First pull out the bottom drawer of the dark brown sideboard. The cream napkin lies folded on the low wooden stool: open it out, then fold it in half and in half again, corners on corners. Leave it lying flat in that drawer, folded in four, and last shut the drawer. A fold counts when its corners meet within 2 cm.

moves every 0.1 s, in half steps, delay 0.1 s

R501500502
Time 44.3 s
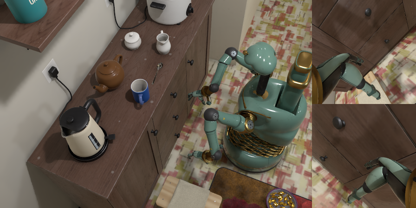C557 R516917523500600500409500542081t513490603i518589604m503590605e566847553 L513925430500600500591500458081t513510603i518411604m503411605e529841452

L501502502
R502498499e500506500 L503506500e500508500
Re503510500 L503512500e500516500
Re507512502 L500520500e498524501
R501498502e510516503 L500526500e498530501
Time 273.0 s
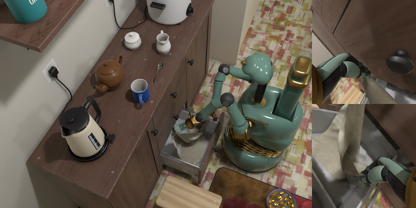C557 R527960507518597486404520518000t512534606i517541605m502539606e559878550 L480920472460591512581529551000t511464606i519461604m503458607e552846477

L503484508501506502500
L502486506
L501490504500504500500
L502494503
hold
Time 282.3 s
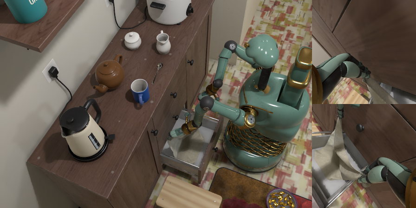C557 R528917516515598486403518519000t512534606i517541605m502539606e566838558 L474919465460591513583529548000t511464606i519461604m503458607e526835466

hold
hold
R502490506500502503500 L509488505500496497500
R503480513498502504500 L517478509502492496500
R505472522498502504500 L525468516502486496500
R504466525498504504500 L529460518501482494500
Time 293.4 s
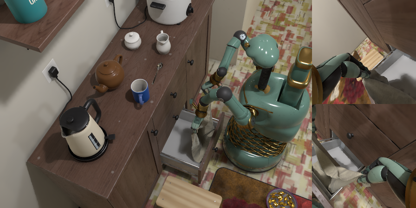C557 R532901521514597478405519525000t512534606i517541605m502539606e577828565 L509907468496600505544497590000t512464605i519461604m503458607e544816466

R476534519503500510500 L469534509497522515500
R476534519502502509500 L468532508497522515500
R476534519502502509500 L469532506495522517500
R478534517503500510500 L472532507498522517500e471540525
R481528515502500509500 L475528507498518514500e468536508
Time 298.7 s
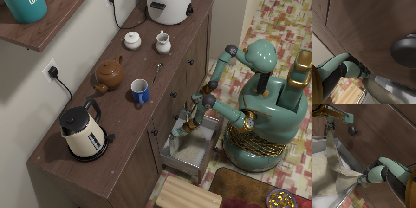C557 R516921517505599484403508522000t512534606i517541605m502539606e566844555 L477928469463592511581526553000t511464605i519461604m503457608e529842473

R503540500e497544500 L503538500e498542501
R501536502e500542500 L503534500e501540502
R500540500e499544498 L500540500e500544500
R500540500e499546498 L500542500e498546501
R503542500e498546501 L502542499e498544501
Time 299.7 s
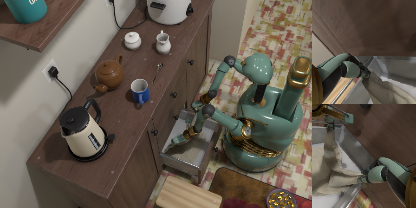C557 R516944517505599484403508522000t512534606i517541605m502539606e566866555 L477951469463592511581526553000t511464605i519461604m503457608e529865473

R501512502 L503512500
hold
hold
L500502500
hold
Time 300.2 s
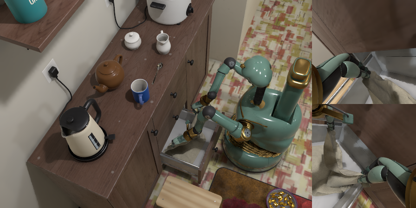C557 R516946518505599484403508522000t512534606i517541605m502539606e567871556 L477953469463592511581526553000t511464605i519461604m503457608e530868473

hold
hold
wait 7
R503502498 L509506495500492500500
R505502496500500497500 L520514490500482500500
R508504494 L529522485500474500500
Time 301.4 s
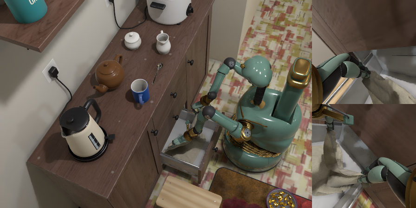C557 R517947517505599484403508522000t512534606i517541605m502539606e567871555 L478954468463592510579526556000t511464605i519461604m503457608e529869473

R509504493500500497500 L534528481500466500500
R509506493500498497500 L534528481499464498500
R508506494500498497500 L531528481499464498500
R509506493500500497500 L526526482498464497500
R509504493500500497500 L523522484496464495500
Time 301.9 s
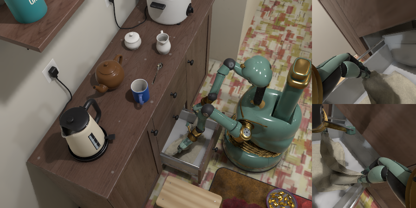C557 R519948515508599485403511521000t512534606i517541605m502539606e566871554 L486962463462593497558526578000t511464605i519461604m503458607e529875480

R509504493499498496500 L522520485496464495500
R509504493499498496500 L520520487496464495500
R508506491 L519522485496464495500
R509506493500500497500 L519522485496464495500
R509506493 L517520486498464494500
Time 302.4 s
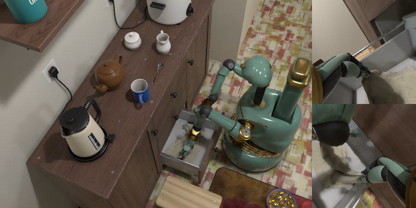C557 R521949513511598485403514521000t512534606i517541605m502539606e566871553 L492968458470594482529527592000t512464605i519461604m503458607e527881481

R509504493500498497500 L516520488498464494500
R509504493501498494500 L514518489498464491500
R509506493 L510516490501464489500
R509506493500500497500 L508514491501466489500
R509504493500498497500 L508514491501466489500
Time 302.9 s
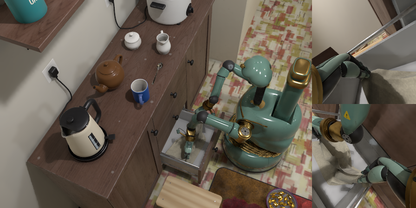C557 R523951511515598486404518520000t512534606i517541605m502539606e565872551 L496973455486595474499526596000t512464605i519461604m503458607e522888477

R509504493500498497500 L508514491503466490500
R509506493500500497500 L510514490501466492500
R508506494500500497500 L507512492501472492500
R506504495 L505510493501478494500
R505502496499498498500 L503508495499484496500
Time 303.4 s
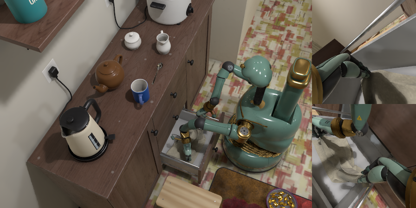C557 R525952509518597486404520519000t512534606i517541605m502539606e564872550 L498977453502596473473527592000t512464605i519461604m503458607e519896471

L503504498500490497500
R502500499
L502500499
hold
hold
R506502498500500497500 L505502496500496500500
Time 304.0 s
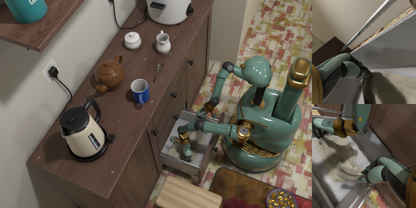C557 R526952508518597486404521518000t512534606i517541605m502539606e564873550 L499978452506596473468527591000t512464605i519461604m503458607e519899470

R509506493499500493500 L508506491500494500500
R513510487497498490500 L511508489500494500500
R516510485497498490500 L513508487500494500500
R516508488499498488500 L513510487500492500500
R513508490498498491500 L511510489500492500500
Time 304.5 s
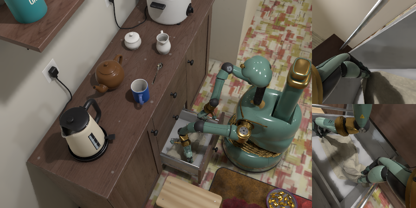C557 R528954506525596485405528517000t512534606i517541605m502539606e563874549 L501980450507596474464527589000t512464605i519461604m503458607e518900468

R509506493498500494500 L510512490498494501500
R506504495 L508514491
L505516496
L498516501
L492514506
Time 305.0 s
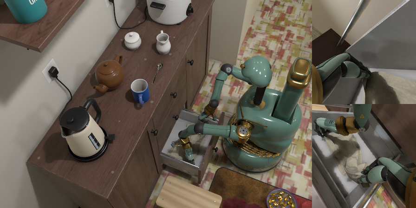C557 R531955504530594484407533517000t512534606i517541605m502539606e562876548 L503984447508596473460528587000t512464605i519461604m503458607e518903467

L489512509
L487510510
L489508511
L492506509
L492504506
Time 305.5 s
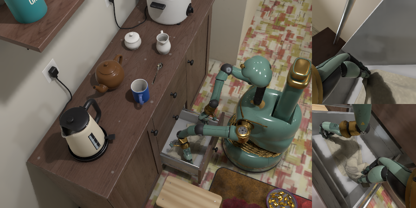C557 R530955504530594484407532517000t512534606i517541605m502539606e562876548 L500987450508596473460528587000t512464605i519461604m503458607e519910469

hold
hold
hold
hold
R505498503499500498500 L501498502500512500500
R509496505 L501498502501524502500
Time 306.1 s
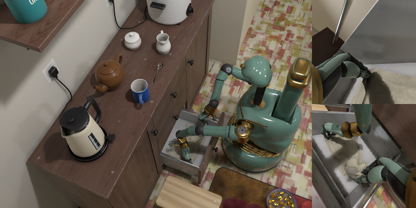C557 R530955504530594484407532517000t512534606i517541605m502539606e562876548 L499988451508596474460527587000t512464605i519461604m503458607e519912469

R511492507498500497500 L503498500501532502500
R512490509 L503498500500534503500e503476523
R514490512499500496500 L500498500498536501500
R516492510499500496500 L500498500498536501500
R515492509496502495500 L501498502500536503500
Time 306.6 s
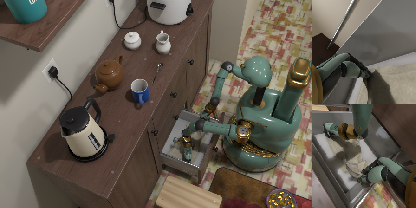C557 R533953506533593482408535516000t512534606i517541605m502539606e564874552 L498988451499596473486527595000t512464605i519461604m503458607e520905474

R513490510 L500498500500536503500
R512492509498500497500 L500498500498536501500
R511494507 L503498500500534500500
R507496505500500497500 L503498500501530502500
R505498503 L502500499501522502500
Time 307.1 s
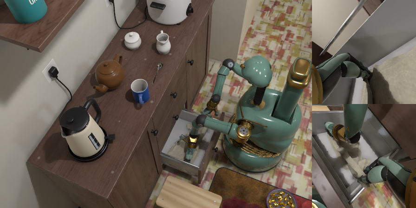C557 R537951508535591480409539516000t512534606i517541605m502539606e566873556 L498987451489596474518527594000t511464605i519461604m503458607e522900479

R504500502499500498500 L500500500500512500500
hold
hold
hold
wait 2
R494506492502500503500 L500498500501496494500
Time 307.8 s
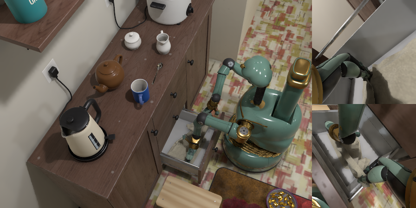C557 R537951509536591480410540516000t512534606i517541605m502539606e566873556 L498988451486596476528527592000t511464605i519461604m503458607e523899481

R486516486504500505500 L499498498500490487500
R482522481504498505500 L497500500500488484500
R481522479502498506500 L497500500501488482500
R485518481502500506500 L499500498500488484500
R489514486502500503500 L500500500501490489500
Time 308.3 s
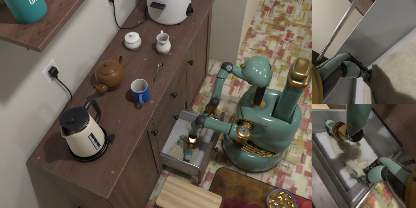C557 R533955505534593482408536516000t512534606i517541605m502539606e563876551 L498988451499597476524524594000t511464605i519461604m503458607e521899476

R494508492
R499502498501500502500
L500498500500500500500
hold
hold
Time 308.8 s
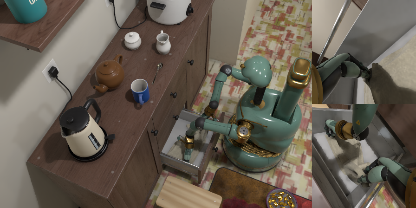C557 R532957503532593484408535517000t512534606i517541605m502539606e561877548 L498988451506597476520522595000t512464605i519461604m503458607e520900474

hold
R505490506497500500500
R509478511496500498500
R512472516496502498500
R515470519496502498500
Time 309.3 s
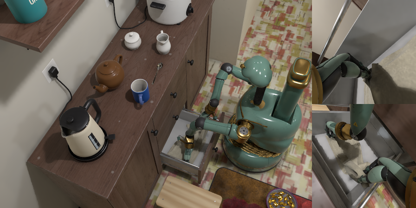C557 R533954505533593482408536516000t512534606i517541605m502539606e562876550 L498988451506597477520522595000t512464605i519461604m503458607e520900474

R519472524495502497500
R519476528495502497500
R515484526495500497500
R513490520
R512496516499502498500
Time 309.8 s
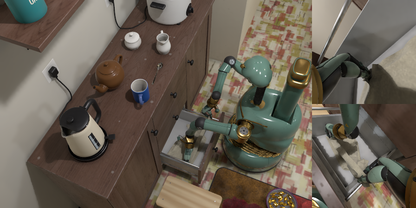C557 R537948511535591477409538516000t512534606i517541605m502539606e568872559 L498988451506597477520522595000t512464605i519461604m503458607e520900474

R508496514499502498500
hold
hold
hold
hold
hold
